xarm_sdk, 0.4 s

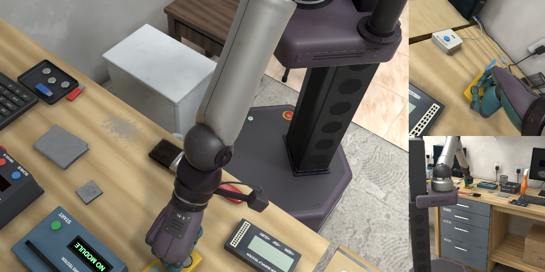R 386 540 13, 1 0 -100, 57 82 0, 6, tips 17 32 107, 18 61 108, 6 45 65, -10 42 58, -22 41 52. Camera 380 781 719, -7 -58 -81, -99 11 1
arm.set_servo_cartesian([385.6, 539.8, 13.2, 180.0, 0.4, 145.0])
arm.set_gripper_position(54)
arm.move_thumb(17.3, 31.5, 106.9)
arm.move_index(18.1, 60.5, 107.8)
arm.move_middle(6.4, 44.6, 64.5)
arm.move_ring(-10.4, 41.8, 57.9)
arm.move_little(-21.5, 40.9, 52.3)

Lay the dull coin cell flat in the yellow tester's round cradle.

arm.set_servo_cartesian([385.6, 539.5, 11.5, 180.1, 0.5, 144.9])
arm.set_gripper_position(122)
arm.move_thumb(17.3, 26.5, 106.9)
arm.move_index(17.2, 67.2, 107.5)
arm.move_middle(6.4, 44.6, 65.5)
arm.move_ring(-9.7, 41.3, 58.7)
arm.move_little(-21.5, 40.9, 53.3)
